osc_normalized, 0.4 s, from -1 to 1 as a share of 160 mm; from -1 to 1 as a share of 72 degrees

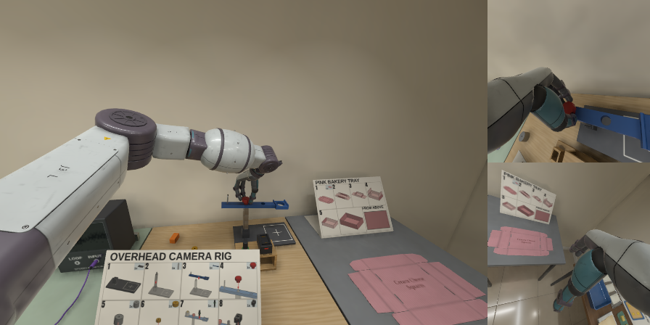R 619 -607 1246, 0 0 -100, 100 0 0, 119, tips 21 -13 152, 30 130 154, 6 130 155. L 868 321 1051, -2 2 -100, -34 -94 -1, 31, tips 22 -32 153, 30 -83 154, 6 -84 154. Base. Head 25 17. Camera 216 39 1451, 87 40 -30, 42 -91 0

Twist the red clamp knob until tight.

[0.000, 0.000, 0.000, 0.000, 0.000, 0.000, -1.00, 0.000, 0.000, 0.000, 0.000, 0.000, 0.000, 0.000, 0.000, 0.000, -0.013, -0.008, -0.001, -0.008, 0.005, -0.590, 0.74, 0.000, 0.000, 0.000, 0.000, 0.000, 0.000, 0.000, 0.000, 0.000, 0.000, 0.000, 0.000, 0.000, 0.000]
